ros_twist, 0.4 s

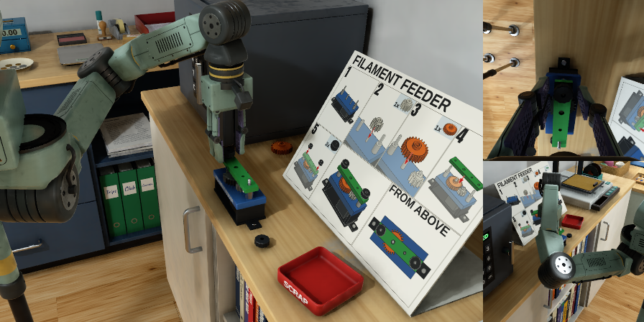R 577 67 961, 1 0 -100, 99 13 1, 38. Base. Camera 343 -724 1405, 27 82 -50, 95 -31 0

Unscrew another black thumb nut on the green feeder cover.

twist: {linear: {x: -0.001, y: -0.002, z: 0.001}, angular: {x: -0.01, y: 0.00, z: -1.17}}
gripper: {position: 0.037}
cmd_vel: {linear: {x: 0.000, y: 0.000}, angular: {z: 0.000}}
